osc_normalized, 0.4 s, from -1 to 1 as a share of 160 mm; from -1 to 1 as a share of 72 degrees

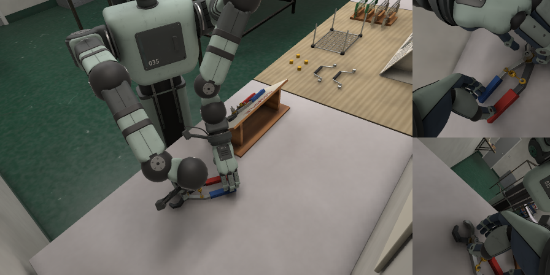R 491 -106 36, -2 1 -100, -99 -10 2, 33, tips 12 16 104, 17 63 105, 3 62 106, -11 63 102. L 507 18 26, 0 1 -100, -99 13 0, 36, tips 13 -15 105, 18 -64 105, 4 -64 105, -10 -65 102. Base. Camera 966 -157 675, -69 21 -69, 39 92 -11

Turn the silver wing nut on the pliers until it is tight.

[-0.008, -0.007, -0.026, -0.001, 0.001, -0.085, 0.56, 0.001, 0.026, 0.000, 0.000, -0.039, 0.000, 0.000, -0.045, 0.000, 0.000, -0.038, 0.000, 0.000, 0.000, 0.000, 0.000, 0.000, 0.000, 0.07, -0.001, 0.006, -0.002, 0.000, 0.000, 0.000, 0.000, 0.000, 0.000, 0.000, 0.000, 0.000, 0.000, 0.000, 0.000]
